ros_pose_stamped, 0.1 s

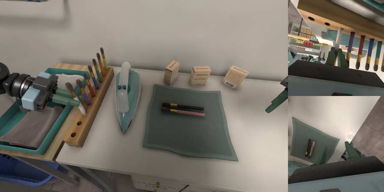R 420 -285 1011, 0 0 -100, -79 -62 0, 56. L 449 269 938, 15 -87 -47, 99 17 0, 11. Base. Head 9 49. Camera 200 12 1284, 65 10 -75, 15 -99 0
right_pose: {position: {x: 0.4202, y: -0.2853, z: 1.0111}, orientation: {x: -0.900, y: 0.436, z: 0.000, w: 0.001}}
right_gripper: {position: 0.0562}
left_pose: {position: {x: 0.4489, y: 0.2689, z: 0.9384}, orientation: {x: 0.554, y: 0.654, z: -0.332, w: 0.394}}
left_gripper: {position: 0.0110}
base: {forward: 0.0000, left: 0.0000, turn_left: 0.000}
head: {pan: 0.152, tilt: 0.849}

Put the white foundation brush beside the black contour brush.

left_pose: {position: {x: 0.4489, y: 0.2689, z: 0.9574}, orientation: {x: 0.554, y: 0.653, z: -0.333, w: 0.394}}
left_gripper: {position: 0.0066}
head: {pan: 0.154, tilt: 0.849}
